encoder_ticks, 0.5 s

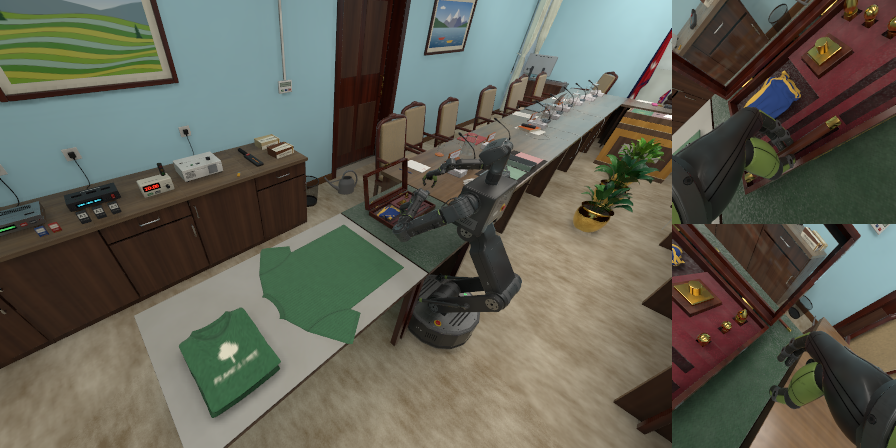R joints 74 70 -84 109 -117 51 -148, 500 -302 112, 0 0 -100, 97 25 0, 40, tips 15 20 125, 24 74 126, 7 74 125, -10 40 66, -21 39 60. L joints 42 31 -60 123 30 -102 69, 392 87 55, -20 -1 -98, -98 -2 20, 11, tips 15 -32 124, 23 -58 126, 6 -57 125, -10 -43 56, -22 -42 51. Torso joints 380. Base. Camera -379 1450 1147, 57 -54 -62, -66 -75 4
2892,2842,1092,3287,718,2625,367,40,15,20,125,24,74,126,7,74,125,-10,40,66,-21,39,60,2529,2397,1361,3443,2388,886,2830,11,15,-32,124,23,-58,126,6,-57,125,-10,-43,56,-22,-42,51,380,0,0,2048

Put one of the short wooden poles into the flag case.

2892,2842,1092,3287,718,2625,367,40,15,20,125,23,75,126,7,74,125,-10,40,66,-21,39,60,2518,2412,1363,3423,2384,917,2816,0,17,-51,117,22,-49,122,6,-47,121,-10,-43,56,-22,-42,51,380,0,0,2048
